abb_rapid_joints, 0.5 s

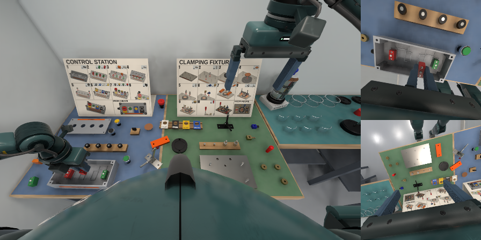R joints 96 44 -64 113 -73 115 -106, 377 -177 1241, 0 0 -100, 0 100 0, 110. L joints 65 89 -94 130 -110 69 44, 282 355 945, 0 0 -100, -3 -100 0, 15. Torso joints 506. Base. Head 0 50. Camera 106 0 1430, 64 0 -77, 0 -100 0
T_ROB_R: MoveAbsJ [96.1,43.5,-64.4,112.7,-73.1,115.3,-106.0], vmax, fine, tool0;
T_ROB_R: g_MoveTo 110.0;
T_ROB_L: MoveAbsJ [65.0,88.6,-93.9,130.2,-110.1,68.9,43.9], vmax, fine, tool0;
T_ROB_L: g_MoveTo 14.8;
Set_torso [506.5];
Set_base [0.0,0.0,0.0];
Set_head [0.0,50.1];

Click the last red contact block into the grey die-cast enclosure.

T_ROB_L: MoveAbsJ [64.1,88.1,-94.5,129.6,-111.2,67.7,44.3], vmax, fine, tool0;
T_ROB_L: g_MoveTo 0.0;
Set_head [-0.1,50.0];
